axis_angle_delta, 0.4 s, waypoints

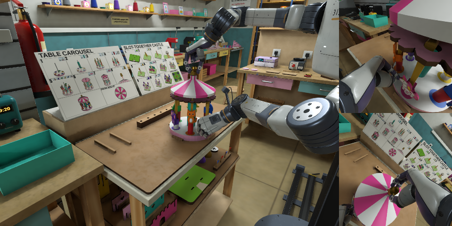R 532 -252 299, 1 0 -100, 85 -53 0, 20, tips 14 26 124, 25 61 125, 6 60 125, -10 43 56, -22 42 51. L 501 -163 50, 20 -55 -81, -94 -34 -1, 0, tips 9 -50 121, 19 -45 123, 6 -45 63, -10 -43 56, -22 -42 51. Base. Camera 658 624 471, -2 -92 -39, -100 2 0

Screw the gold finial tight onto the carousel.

right position: 0.1 0.2 -0.1; rotation: 0.00 0.01 1.00 43.4; gripper: 4.0; thumb: 0.1 -0.6 0.0; index: -0.1 1.3 0.0; middle: 0.0 1.5 0.0; ring: 0.0 -0.2 0.6; little: 0.1 -0.2 0.5
left position: 0.0 0.1 -0.6; rotation: 0.50 0.82 0.28 0.3; thumb: 0.8 -0.8 -0.2; index: 0.1 0.9 -0.4; middle: 0.0 0.1 0.1; ring: 0.0 0.1 0.1; little: 0.0 0.0 0.0
base: 0.0 0.1 0.0
